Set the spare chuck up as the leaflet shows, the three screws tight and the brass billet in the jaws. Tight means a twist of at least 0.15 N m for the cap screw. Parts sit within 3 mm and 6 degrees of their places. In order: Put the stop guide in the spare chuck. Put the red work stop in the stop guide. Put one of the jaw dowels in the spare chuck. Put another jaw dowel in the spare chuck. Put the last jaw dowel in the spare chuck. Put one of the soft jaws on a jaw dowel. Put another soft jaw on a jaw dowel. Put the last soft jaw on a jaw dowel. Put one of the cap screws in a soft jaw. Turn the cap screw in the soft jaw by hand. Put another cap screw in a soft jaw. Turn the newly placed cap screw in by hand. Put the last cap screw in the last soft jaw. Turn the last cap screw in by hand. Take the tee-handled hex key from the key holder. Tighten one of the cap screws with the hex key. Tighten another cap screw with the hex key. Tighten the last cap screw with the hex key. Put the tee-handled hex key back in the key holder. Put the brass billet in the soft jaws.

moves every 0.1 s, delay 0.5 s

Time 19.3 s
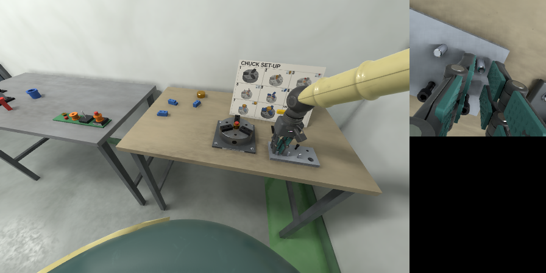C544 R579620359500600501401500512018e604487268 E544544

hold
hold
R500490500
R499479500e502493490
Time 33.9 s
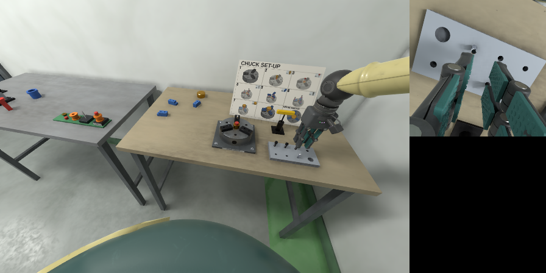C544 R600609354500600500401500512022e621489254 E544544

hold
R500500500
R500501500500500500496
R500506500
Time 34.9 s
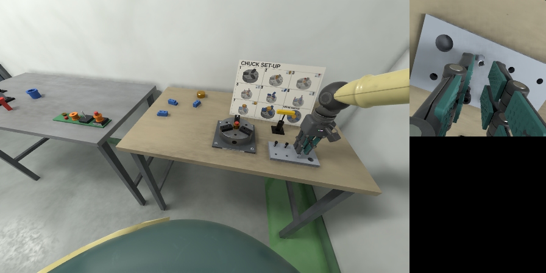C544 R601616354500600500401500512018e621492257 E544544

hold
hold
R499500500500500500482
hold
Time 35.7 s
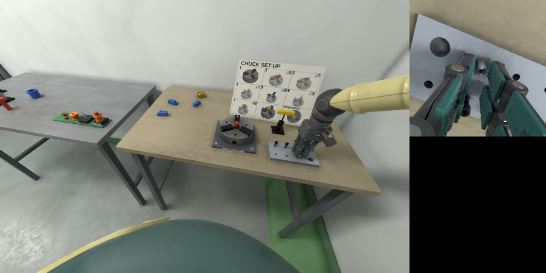C544 R601620354500600500401500512018e621493258 E544544

hold
R500489500
R499477501e501494489
R495464503e498489487
R491457505500501500500e492485489
R480457511500502500500e484484496
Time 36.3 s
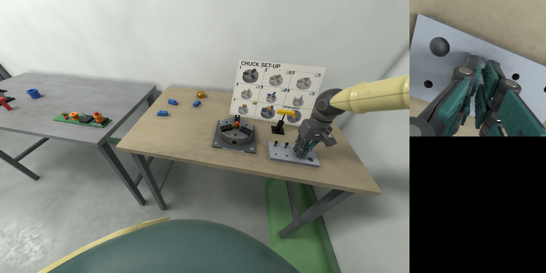C544 R601620354500600500401500512007e621493258 E544544

R468463517500502500500e478487507
R459475523499502500500e474491518
R454485526500503500500e471495525
R452493527500503500500e470499528
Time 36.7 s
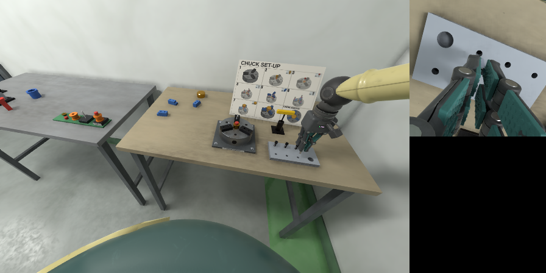C544 R599606355500600501401500512007e619488253 E544544

R451497528500502501500
R451501528500502501500
R451503528501502500500
R453505526501502500500e470507528
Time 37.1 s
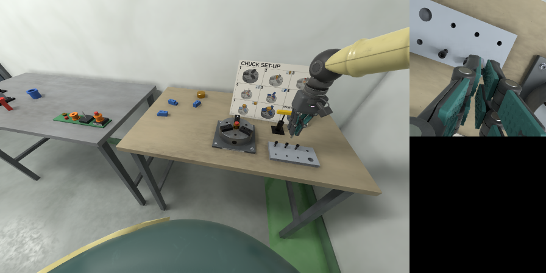C544 R583594364500600500401500516007e608483259 E544544

R457507523501502500500e474510526
R469513517
R482516510
R493513504
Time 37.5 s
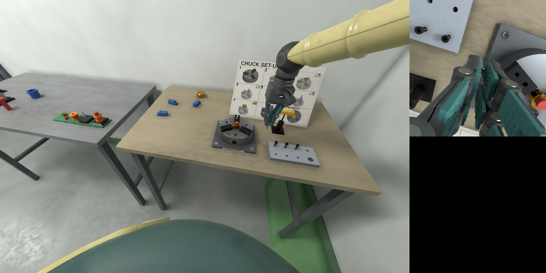C544 R562594377500600499402500519007e593484273 E544544

R500508500
hold
hold
hold
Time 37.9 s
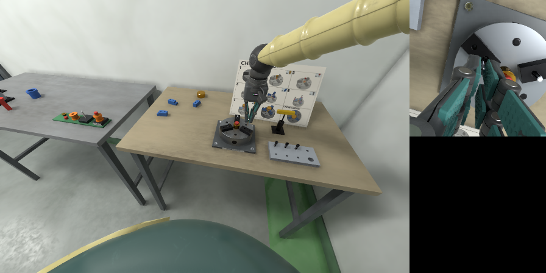C544 R548599384501600500402501521007e585489283 E544544

R500501500
R500502500
R500503500
R500504500
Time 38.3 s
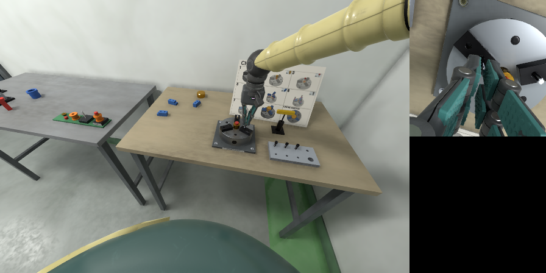C544 R547601385500600500402500521007e584489283 E544544

R500504499
R500503499
R500504500
R499504500
hold
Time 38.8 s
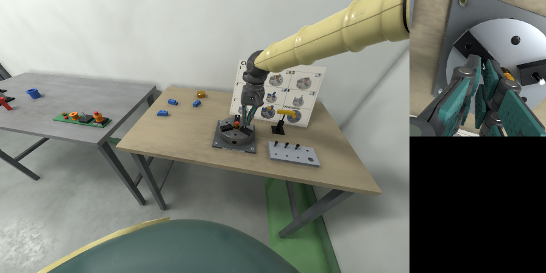C544 R547602385500600500402500521007e584490284 E544544

R500500500
hold
hold
R499503500
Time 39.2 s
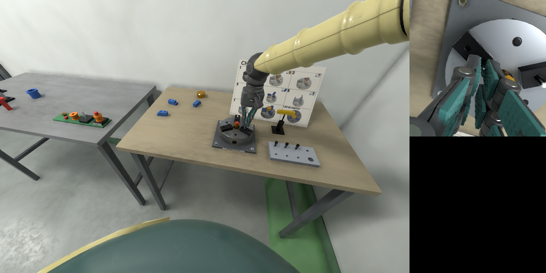C544 R547604385500600500402500521007e584490284 E544544

R499506500
R500506500
R500503500500501501514
R500501500500501501510
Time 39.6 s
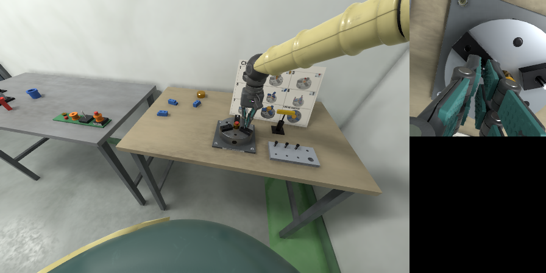C544 R547604385500600500402500521007e584490284 E544544

R500500500500500500500
hold
R500499500
R500493500
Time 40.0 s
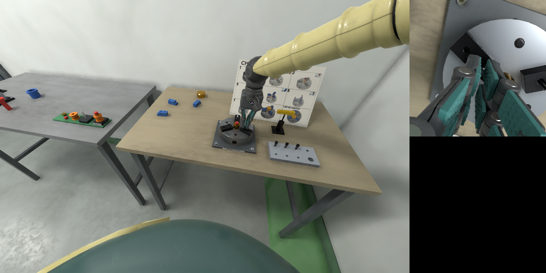C544 R547606385500600500402500521007e584491285 E544544

R500485500
R500475499e503492491
R500469499e503491490
R500468500
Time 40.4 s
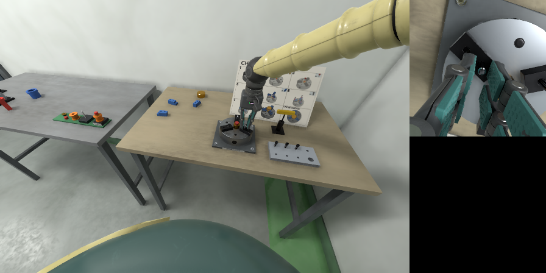C544 R547606385500600500402500521017e584491285 E544544

R499472500
R499478500
R500484500
hold
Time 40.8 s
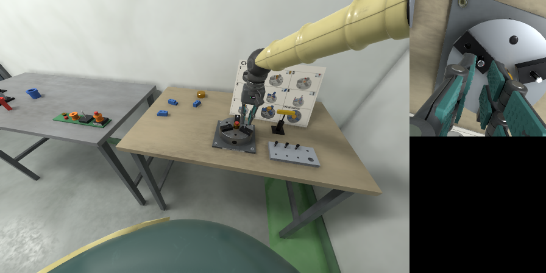C544 R547596384500600500402500521017e585488282 E544544

R500498500
hold
hold
hold
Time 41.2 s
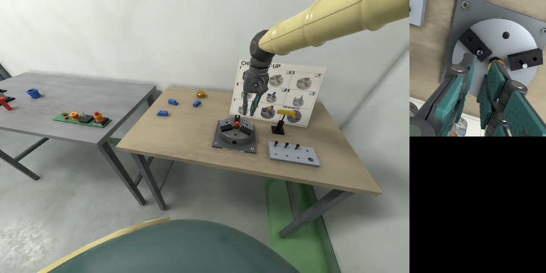C544 R547586384500600500402500521017e584484279 E544544

B501500505
B502500514
B504500525
B506500535
R499501501 B507500544
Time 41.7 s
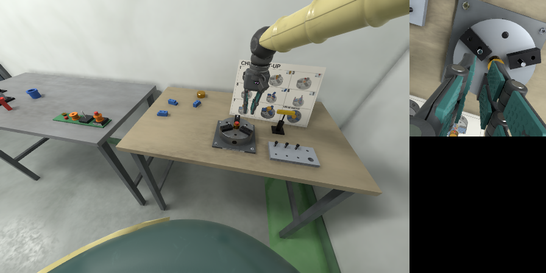C544 R547586384500600500402500521017e584484278 E544544

B508500553
R498500500 B509501560
B511501566
B512501571
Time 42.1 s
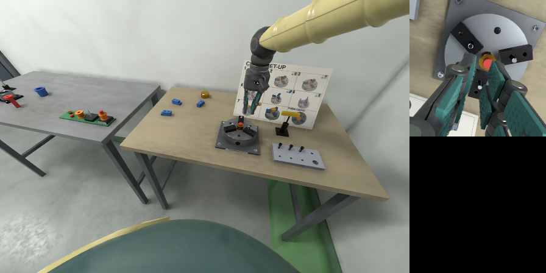C544 R547586385500600500402500521017e583484280 E544544

B512501576
R499500500 B512501579
B513501580
B513501580
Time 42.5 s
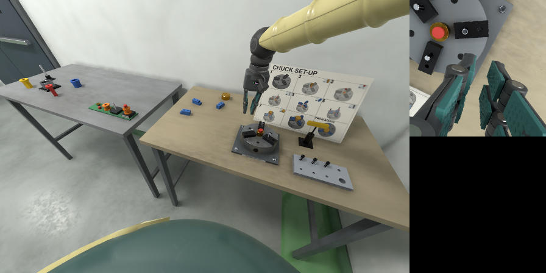C544 R547586385500600500402500521017e583484282 E544544

B513501578
R499499500 B512501576
B511501571
B510501565
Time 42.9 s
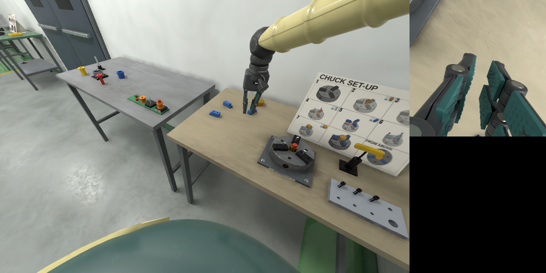C544 R547586385500600500402500521017e582484282 E544544

B510501559
R501500499 B509501551
B507501543
R501499499 B505500534
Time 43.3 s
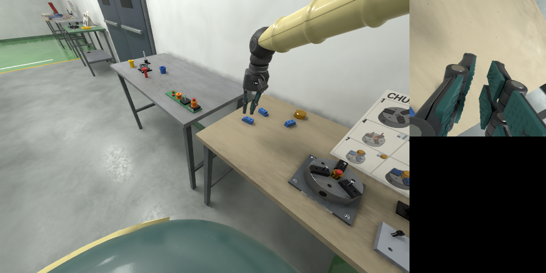C544 R547586385500600500402500521017e582484281 E544544

B504500524
B502500514
R502500499
hold
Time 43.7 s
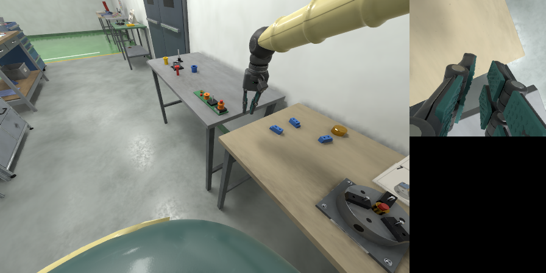C544 R547586385500600500402500521017e583484280 E544544

hold
hold
hold
E488500
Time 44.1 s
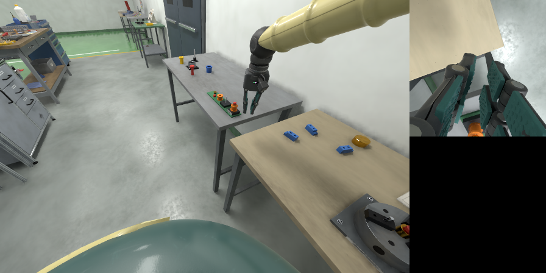C544 R547586384500600500402500521017e584484278 E544544

E463500
E430500
E398500
E373500
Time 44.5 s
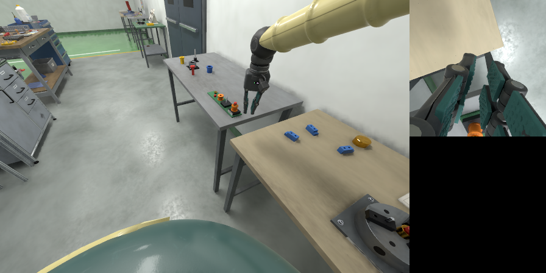C544 R547586384500600500402500521017e584484278 E544544

E358500
E356500
E367500
E389500
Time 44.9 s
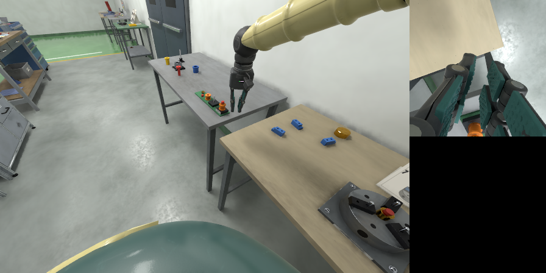C544 R519586390500600500400500503017e574484293 E533544

E421500
hold
hold
hold
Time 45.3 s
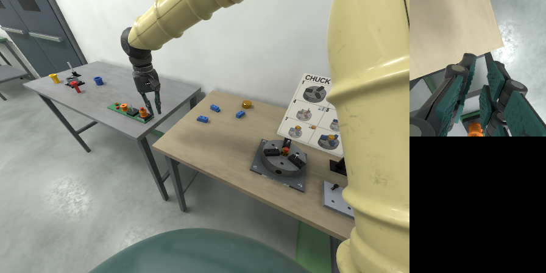C544 R426586373500600500416500446017e526484323 E499544

hold
hold
hold
hold
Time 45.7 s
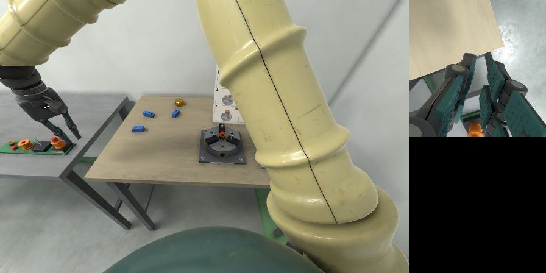C544 R383586341500600500438500422017e494484327 E480544

R504501508500499500533
R508502518500498500500
R513504529500494500500
R517505537500489500500
R519505542500485500500
R520506545500484500500e521516531
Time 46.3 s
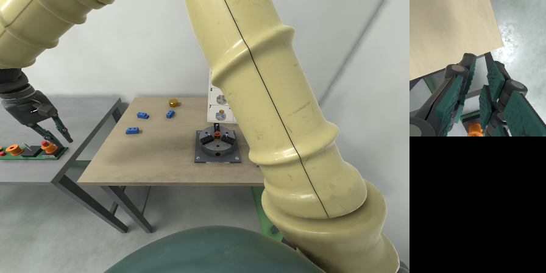C544 R382586340500600500439500421017e494484328 E479544

R521506546500484500500e522518530
R521507546500484500500e521518527
R520509545501484500500e519518525
R520512544501484500500e517519524
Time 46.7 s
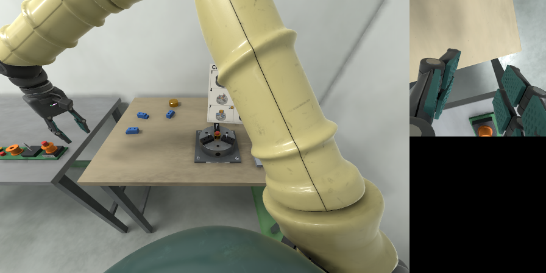C544 R388588353500600500449500414050e500488337 E479544

R519520542501484500500e515522524
R518528538500484500500
R513534529500485500500
R509537520501487500500
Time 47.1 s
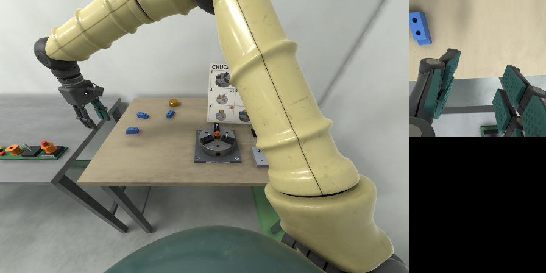C544 R397591373500600499472499404050e510496349 E479544

R505533511501491500500
R503526504501495500500e499514508
R501516501e499509505
R500508500e498504502
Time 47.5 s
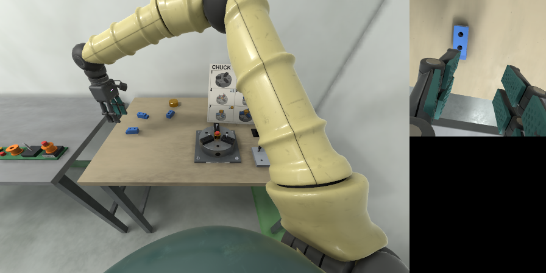C544 R405601391500600499496499400050e515507359 E479544

R499502499e498501501
hold
hold
hold
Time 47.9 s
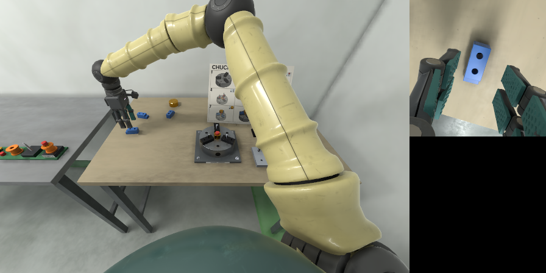C544 R408614395500600500508500400050e515513363 E479544

R502509501500500500490
R503517502
R502520502
R501515500
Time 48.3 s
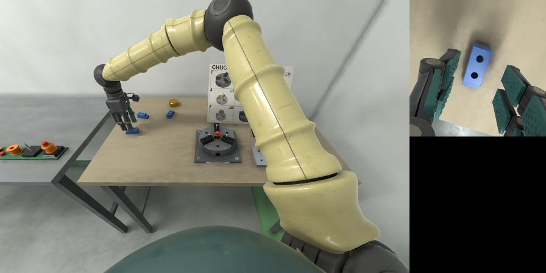C544 R407615395500600500508500400050e515514363 E479544

R500510499
R500505500
R500502500
hold
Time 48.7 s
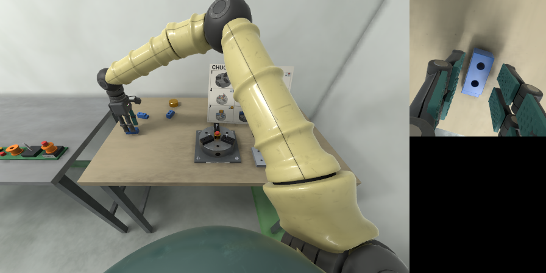C544 R408621396500600500508500400040e514516364 E479544

R500500500500500500460
R500500500
hold
hold
